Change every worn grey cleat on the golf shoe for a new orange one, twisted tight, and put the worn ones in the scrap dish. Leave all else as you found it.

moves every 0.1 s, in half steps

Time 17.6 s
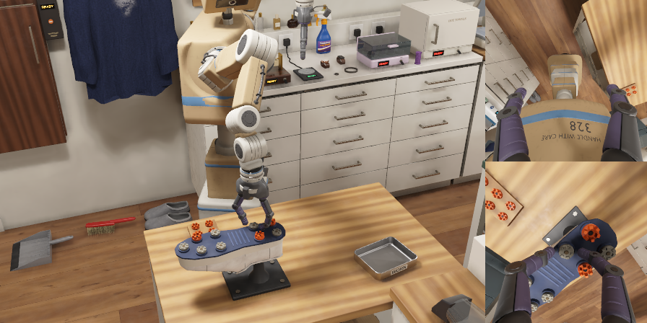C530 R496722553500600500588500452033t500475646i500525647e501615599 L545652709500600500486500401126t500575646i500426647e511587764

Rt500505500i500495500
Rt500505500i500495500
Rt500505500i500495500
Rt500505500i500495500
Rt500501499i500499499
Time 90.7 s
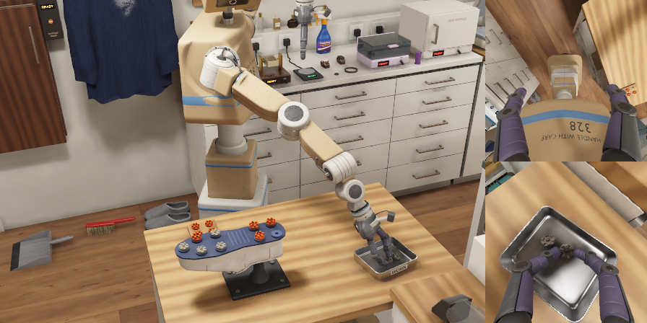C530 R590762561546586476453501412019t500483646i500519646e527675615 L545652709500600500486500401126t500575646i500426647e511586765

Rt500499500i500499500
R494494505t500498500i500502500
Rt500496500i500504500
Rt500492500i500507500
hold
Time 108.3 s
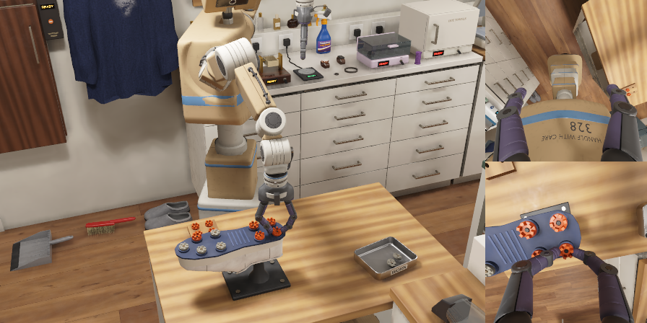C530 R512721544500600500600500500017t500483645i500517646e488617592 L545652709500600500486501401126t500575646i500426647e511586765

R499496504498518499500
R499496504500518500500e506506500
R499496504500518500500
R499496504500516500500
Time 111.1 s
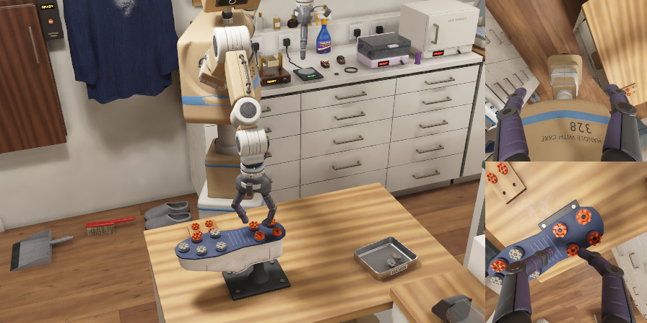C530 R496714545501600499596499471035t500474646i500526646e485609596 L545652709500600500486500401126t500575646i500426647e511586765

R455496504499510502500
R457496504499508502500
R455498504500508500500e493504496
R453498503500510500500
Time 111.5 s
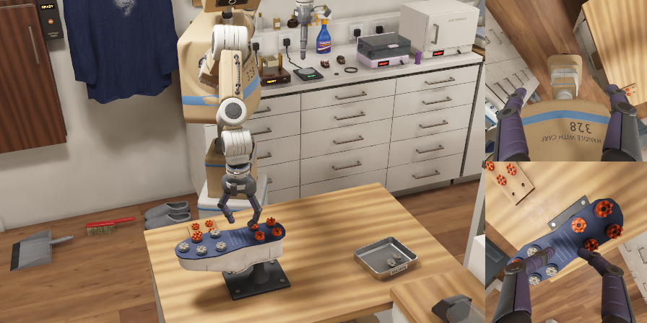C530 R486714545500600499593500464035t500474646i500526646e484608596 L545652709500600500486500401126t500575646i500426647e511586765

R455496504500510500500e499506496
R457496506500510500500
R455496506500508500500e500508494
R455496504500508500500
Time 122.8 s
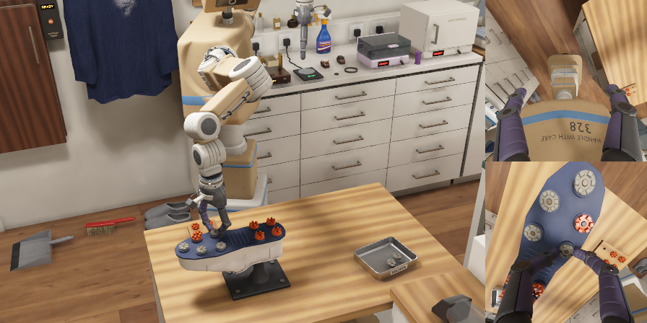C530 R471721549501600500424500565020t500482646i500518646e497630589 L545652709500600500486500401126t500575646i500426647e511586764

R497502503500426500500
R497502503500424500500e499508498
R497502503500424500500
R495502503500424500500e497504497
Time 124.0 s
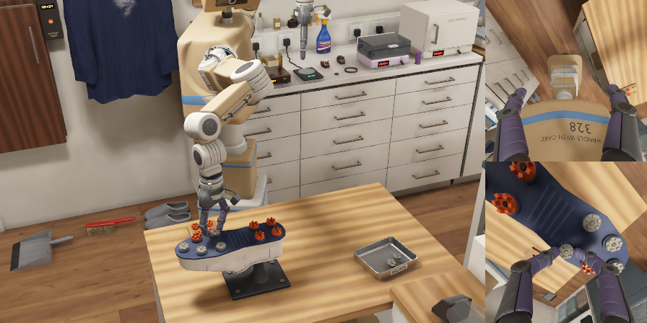C530 R469721548499600501446500416020t500482646i500518646e498632589 L545652709500600500486500401126t500575646i500426647e511586764

R498502501500426500500e496500499
R498502501498424499500e496502499
R498502501500424500500i500494499
R498502501500426500500
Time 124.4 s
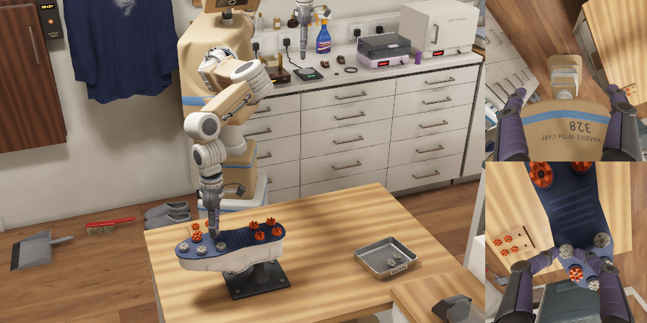C530 R468721547499600501500501400020t500482646i500519646e498633589 L545652709500600500486500401126t500575646i500426647e511587764

R498502501500438500500
R498502501500452500500
R498502501501472498500
hold
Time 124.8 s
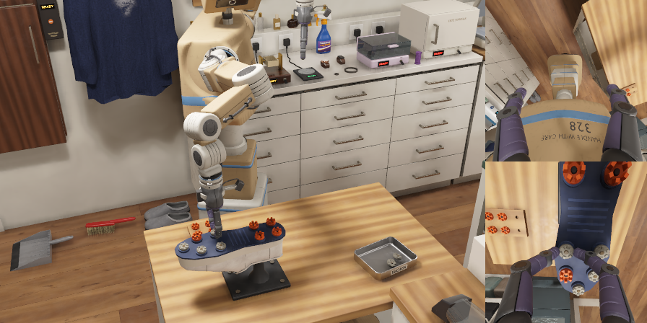C530 R469721547500600501530501405020t500482646i500519646e498635589 L545652709500600500486500401126t500575646i500426647e511587764

hold
Rt500507498i500491498
Rt500512495i500484494
Rt500516493i500478492
R497500503t500517493
Ri500479492
R498498501t500516494
R498496501
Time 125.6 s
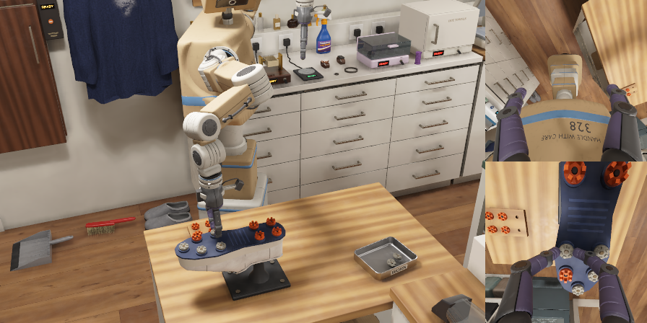C530 R469721547500600501530501405018t500483645i500518646e498635589 L545652709500600500486500401126t500575646i500426647e511587764

R498496501e498492499
R498494501
R497492503e498488501
R497492503
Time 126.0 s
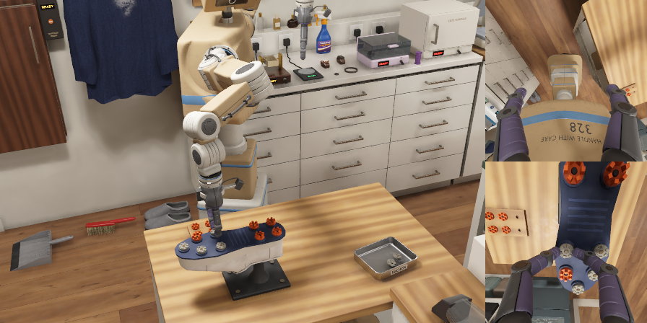C530 R469720547500600501529501404018t500483646i500517646e498633589 L545652709500600501486501401126t500575646i500426647e511586765

R497490503
R497490503
R499490504
R499492504
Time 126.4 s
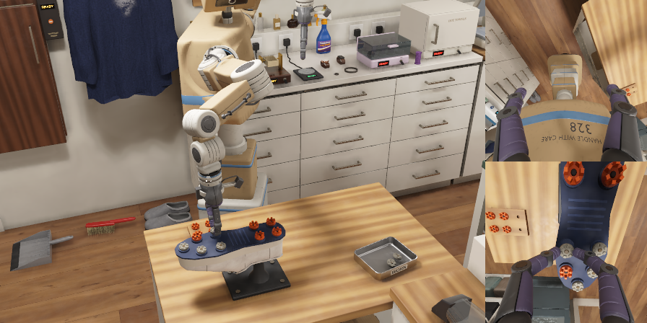C530 R468719547500600501529501404018t500483646i500518646e498632589 L545652709500600500486500401126t500575646i500426647e511586765

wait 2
R499496502t500513494i500481492
R499494502t500511496i500485495
Rt500509497i500488496
R497494503t500507497i500490497
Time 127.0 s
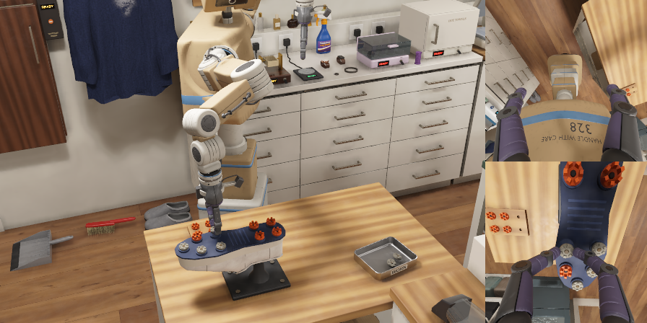C530 R469718546500600501529501404019t500483646i500518646e498632589 L545652709500600500486500401126t500575646i500426647e511586765

R497494503t500506498i500491497
R499494504i500492498
Rt500505498i500493498
Ri500494498
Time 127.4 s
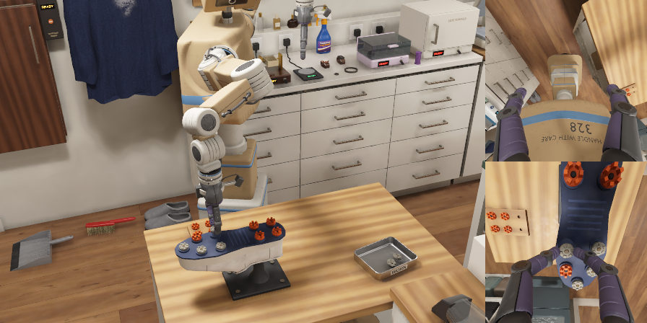C530 R469718547500600501529501404020t500482646i500519647e498631589 L545652709500600500486500401126t500575646i500426647e511586765

hold
Rt500504499
hold
Ri500494498
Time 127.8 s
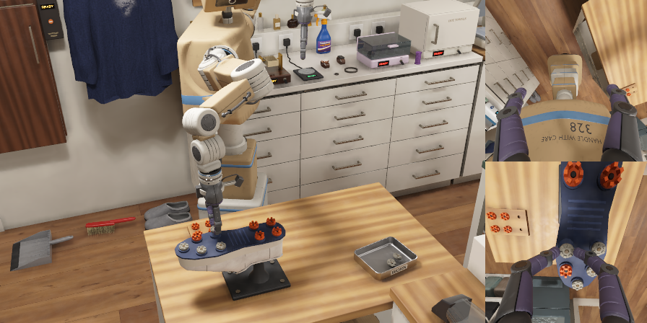C530 R469718547500600501529501404020t500482646i500519647e498631589 L545652709500600500486500401126t500575646i500426647e511586765

R498494501
R499478502e496484505
R503464503e497468510
R523460509499504498500e502460515
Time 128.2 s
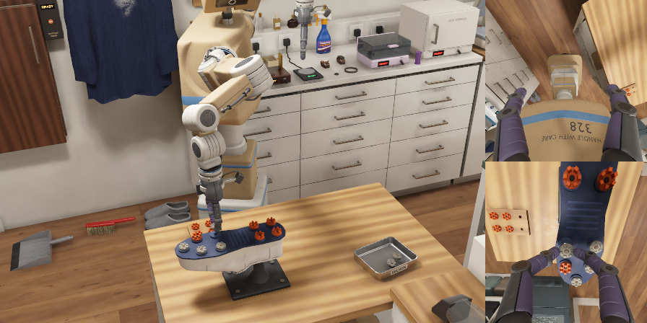C530 R469714546500600500529500404020t500482646i500519647e498628590 L545652709500600501486501401126t500575646i500426647e511586765

R545464511500510494500
R566480515499514489500
R577494516499516489500
R582498517499516487500
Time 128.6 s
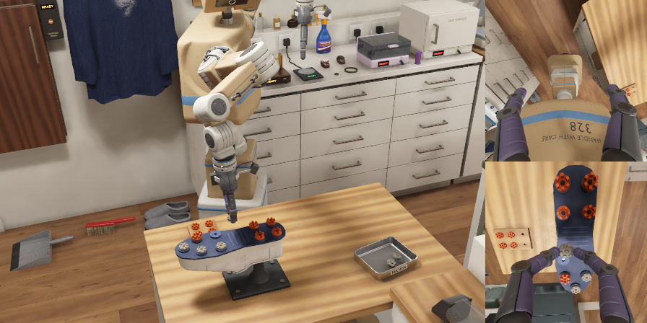C530 R482710549506600499520498402020t500482646i500519647e503622595 L545652709500600500486500401126t500575646i500426647e511586765

R584496518499518487500
R584496518498518487500
R582496517498516487500
R581498515499516487500e519488522
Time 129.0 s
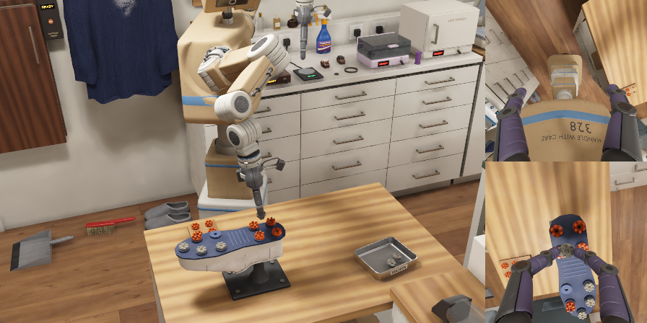C530 R502710552515599497507496400020t500482646i500519647e510619601 L545652709500600500486500401126t500575646i500426647e511586765

R581498515499516487500
R581498515498516487500
R582498517498516487500
R582500517499516487500
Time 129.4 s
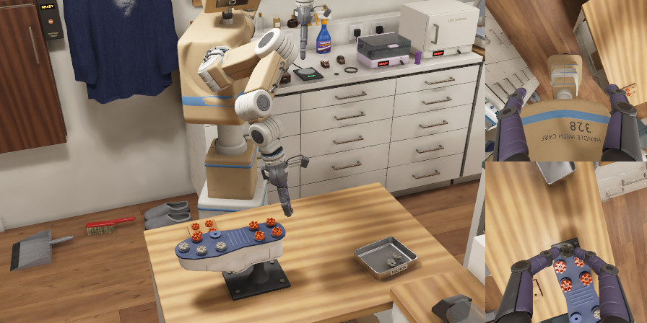C530 R520711555523597494494495400020t500482646i500519647e516618607 L545652709500600500486501401126t500575646i500426647e511586765

R583506516499518487500
R577518516498516487500
R572526517497514489500
R570536518499512489500
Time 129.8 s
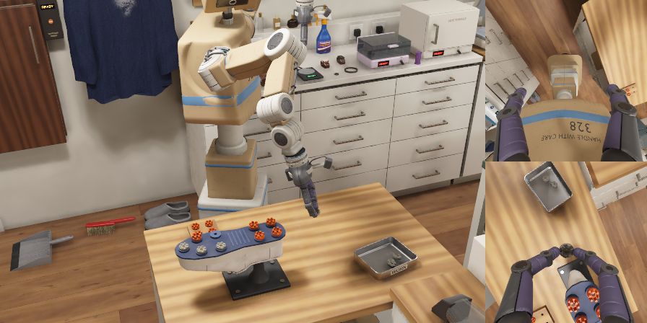C530 R538715558530595490481495402020t500482646i500519647e522620612 L545652709500600500486500401126t500575646i500426647e511586765

R570542518499512489500
R570546518497512489500
R566544517496512491500
R566544517498512491500
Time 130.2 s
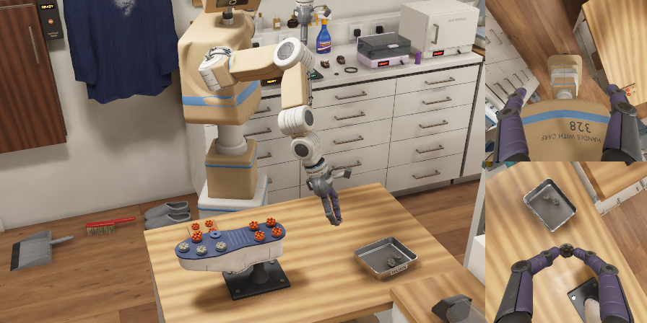C530 R554726562536592486472496404020t500482646i500519647e528628615 L545652709500600500486500401126t500575646i500426647e511586765

R566544517499512489500e530554519
R568546516497512489500e537570529
R568546517496512491500e535578537
R570548518498512491500e529582537 Le500508494
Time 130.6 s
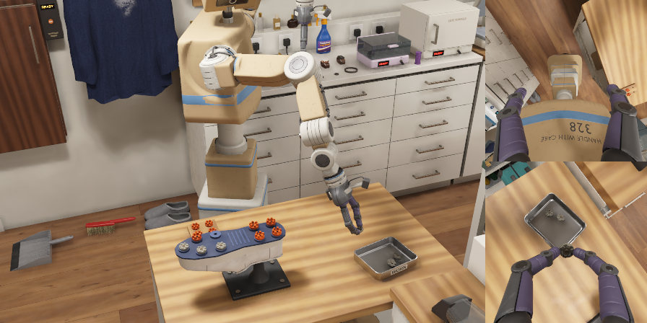C530 R570737565541590482463498407020t500482646i500519647e535641621 L545652709500600500486500401126t500575646i500426647e511586765

R568546517499512489500
R566546517497512489500e510570524
R561550513496512491500e506576523 Le504504495
R546556513498510493500
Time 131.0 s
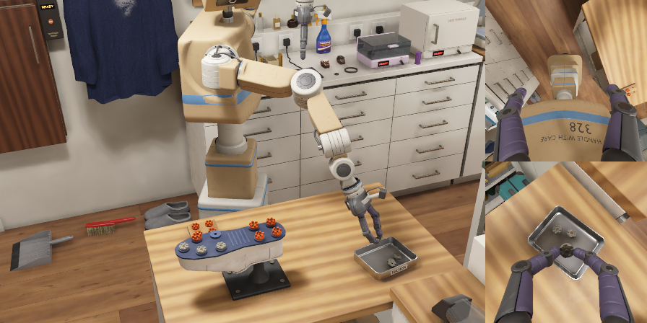C530 R585748568544587477455500411020t500482646i500519647e538657627 L545652709500600500486500401126t500575646i500426647e511586765

R528560510497506495500e488572499
R512552503
R501544504499500498500
R496522501
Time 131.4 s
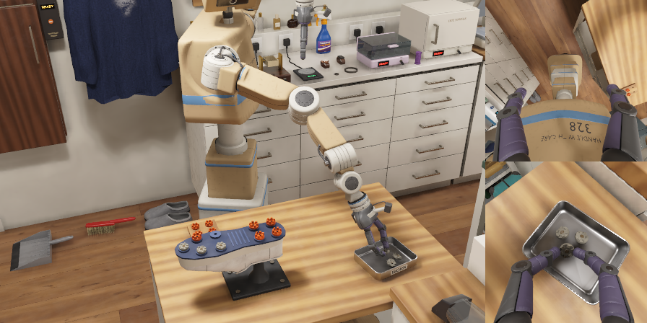C530 R589761569545586476452501412020t500482646i500519647e535669626 L545652709500600500486500401126t500575646i500426647e511586765

hold
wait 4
Rt500502499i500497499
R497496503t500499500i500499500
Rt500498500i500502500
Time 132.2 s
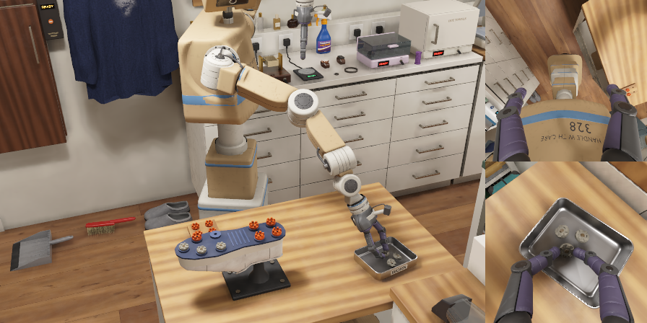C530 R589762569546585476452501412020t500482646i500519647e535670625 L545652709500600500486500401126t500575646i500426647e511586765

Rt500496500i500505500
Rt500492500i500508500
Ri500506500
Rt500496500i500503500
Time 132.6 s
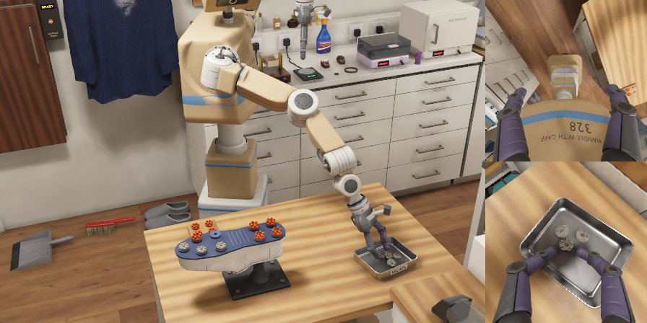C530 R589762569546585476452501412034t500474646i500525647e535670626 L545652709500600500486500401126t500575646i500426647e511586765

hold
hold
hold
R497478503
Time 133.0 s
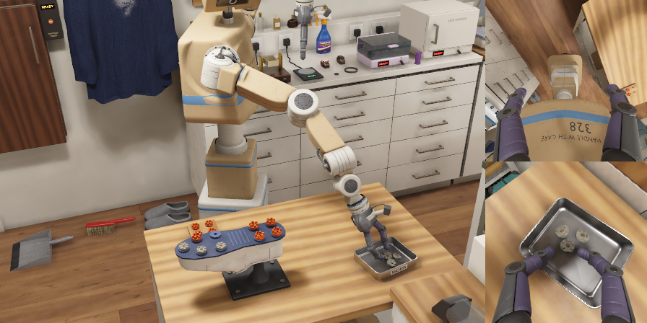C530 R589762569546585476452501412036t500474646i500526647e535670626 L545652709500600500486500401126t500575646i500426647e511586765

R497458503
R496440505
R488434507
R472444511501500502500
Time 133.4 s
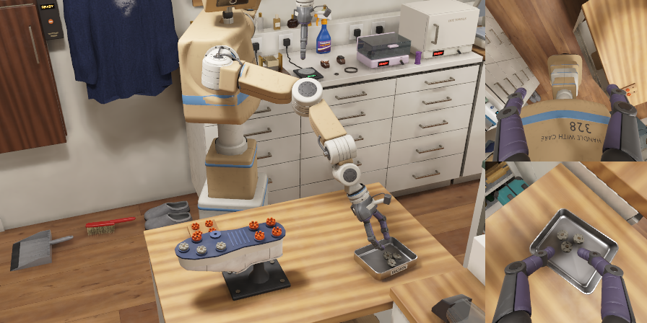C530 R588751570546585475452501412036t500474646i500526647e538661630 L545652709500600501486501401126t500575646i500426647e511586765

R454462516502500507500
R440478520504500507500
R428490525506500508500
R423494528505500510500
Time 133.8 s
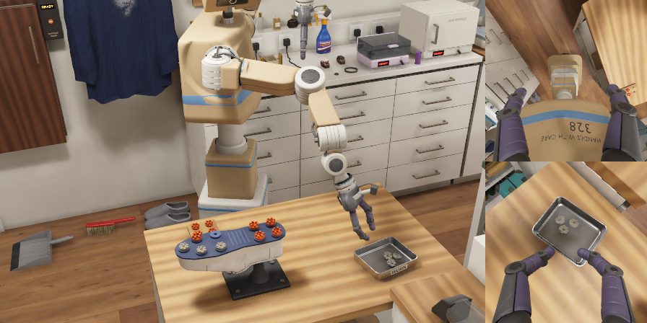C530 R576746574542588478452501412036t500474646i500526647e541655635 L545652709500600501486501401126t500575646i500426647e511586764

R421494527504500509500
R421496527505500510500
R424496526505500510500
R426496526505500510500e501492498
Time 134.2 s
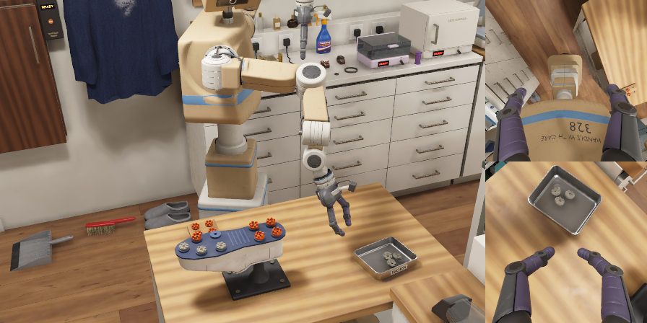C530 R559746579537591480452500412036t500474646i500526647e542654639 L545652709500600500486501401126t500575646i500426647e511586764

R424496526506500508500 Le502506494
R423496528506500508500
R424494526505498510500
R423496528505498510500
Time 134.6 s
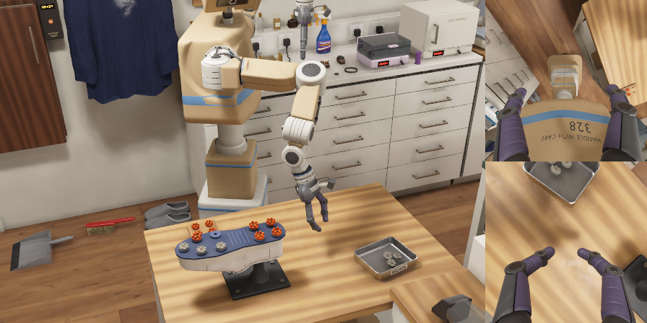C530 R543745584531594483452500412036t500474646i500526647e542653638 L545652709500600500486500401126t500575646i500426647e511586764

R424496526506500508500
R420496525505500510500e492484469
R421494523505500510500e490474462 Le501502496
R422494525506500508500e486470456
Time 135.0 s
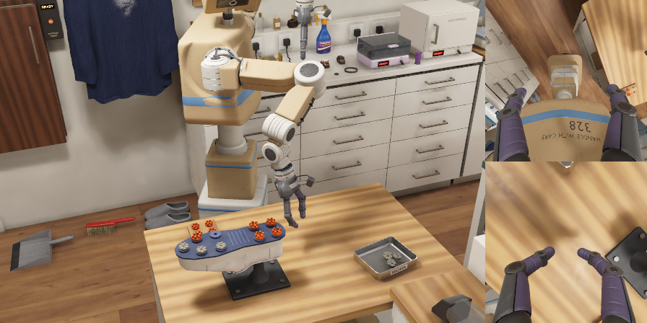C530 R526744590525596486452500412036t500474646i500526647e540650632 L545652709500600501486501401126t500575646i500426647e511587764

R422494525506500508500e482478453 Le505498497
R422498525505500510500
R422500525505500510500e478494452
R424498520506500508500e469482441
